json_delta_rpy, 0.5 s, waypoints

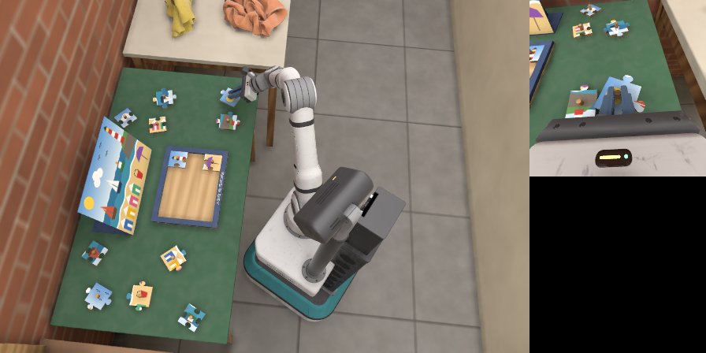R 593 -248 76, 67 41 -62, 52 -85 0, 10. Base. Camera -77 502 1560, 21 -33 -92, -82 -57 1

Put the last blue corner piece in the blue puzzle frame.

{"arm": {"position": {"x": -33.0, "y": 200.4, "z": 18.8}, "rotation": {"roll": -7.1, "pitch": 11.6, "yaw": -25.9}, "grip": 0.00}}
